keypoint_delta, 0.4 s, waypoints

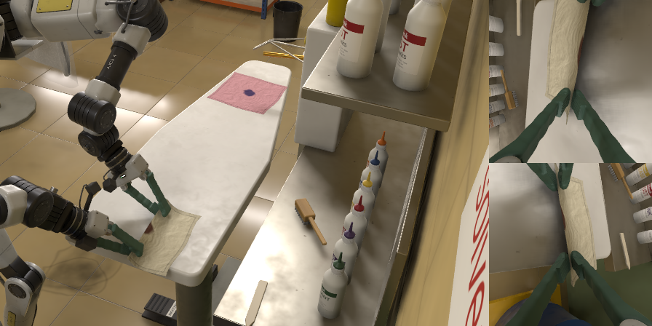R -212 967 916, 68 70 22, 73 -64 -24, 2. L -165 969 1056, 61 76 -20, -73 65 24, 2. Camera 991, 3 61 80, 100 -5 0

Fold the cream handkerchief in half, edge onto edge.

R497497500487511505513488496 L497496501487512504513489496
